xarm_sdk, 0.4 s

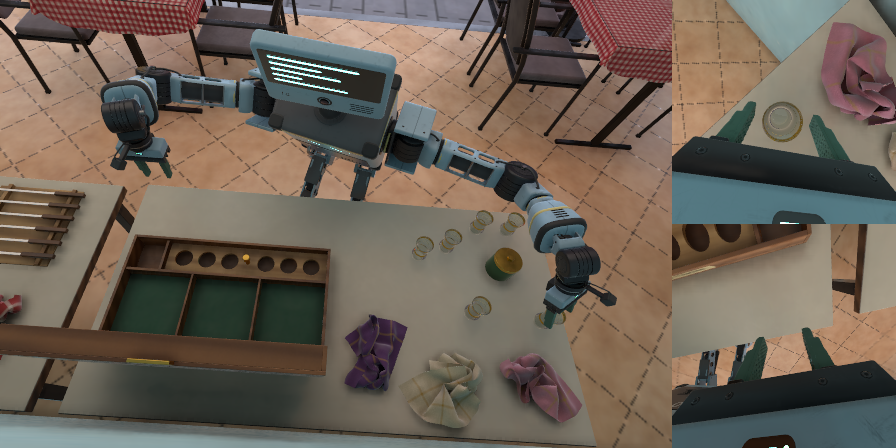R 492 -391 203, 0 0 -100, 29 -96 0, 50. L 444 790 92, 26 34 -90, 79 -62 0, 76. Base. Camera 926 247 1022, -49 -12 -86, -34 94 6
right.set_servo_cartesian([491.8, -391.5, 203.2, -179.9, 0.2, 17.0])
right.set_gripper_position(385)
left.set_servo_cartesian([443.6, 790.4, 92.0, -179.8, -25.5, 51.8])
left.set_gripper_position(587)
base.move(0.0, 0.0, 0.0)

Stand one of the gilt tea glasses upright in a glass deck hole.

right.set_servo_cartesian([491.5, -391.5, 202.9, -179.9, 0.2, 17.0])
left.set_servo_cartesian([443.5, 790.4, 76.6, -179.9, -25.4, 51.8])
